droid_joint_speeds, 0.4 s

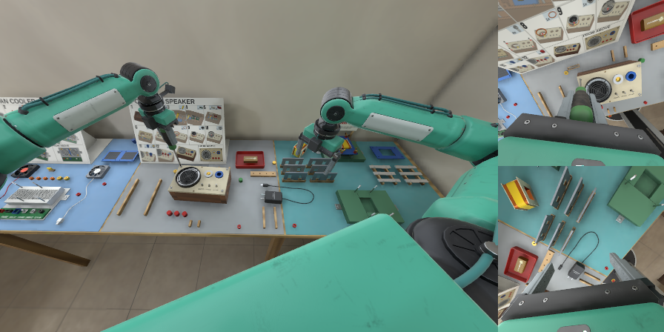R joints 76 79 -73 129 90 -94 -61, 424 -373 185, 0 0 -100, -94 -34 0, 110. L joints 92 23 -85 81 90 -94 9, 665 80 223, 3 -2 -100, -75 -66 -1, 29. Torso joints 626. Base. Head -20 49. Camera 128 -29 612, 62 -23 -75, -34 -94 0

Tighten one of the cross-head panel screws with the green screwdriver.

[0.01, 0.00, 0.01, 0.00, 0.01, -0.01, 0.00, 0.00, 0.00, 0.00, 0.01, -0.02, 0.06, -0.04, -2.18, 1.00, -0.007, 0.000, 0.000, 0.000, 0.00, 0.00]
